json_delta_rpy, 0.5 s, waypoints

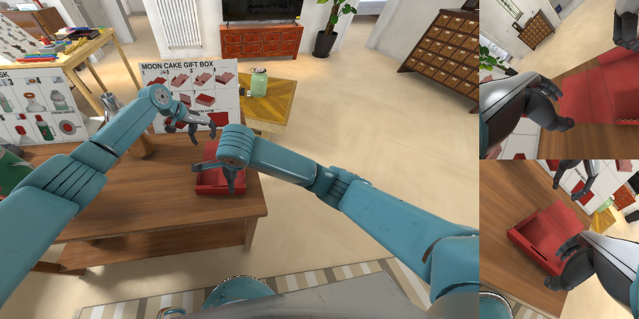R 443 -33 841, -27 3 -96, 96 -11 -27, 52, tips 15 14 124, 21 80 125, 4 81 126. L 648 45 856, 0 0 -100, -39 92 -1, 52, tips 15 -13 124, 21 -80 126, 4 -80 125. Base. Camera 173 -13 1285, 63 -11 -77, -17 -99 0

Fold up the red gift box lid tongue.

{"right": {"position": {"x": 8.3, "y": -2.2, "z": 5.8}, "rotation": {"roll": -0.1, "pitch": 0.3, "yaw": 0.0}, "thumb": {"thumb_x": 0.0, "thumb_y": 0.3, "thumb_z": 0.7}, "index": {"index_x": 0.0, "index_y": -0.2, "index_z": 0.0}, "middle": {"middle_x": 0.0, "middle_y": 0.4, "middle_z": -0.5}}, "left": {"position": {"x": 0.0, "y": -0.1, "z": -0.4}, "thumb": {"thumb_x": -0.1, "thumb_y": -0.1, "thumb_z": 0.0}, "index": {"index_x": -0.3, "index_y": -0.4, "index_z": 0.0}, "middle": {"middle_x": -0.3, "middle_y": -0.2, "middle_z": 0.8}}, "base": {"forward": -0.1, "left": 0.1, "turn_left": 0.0}}
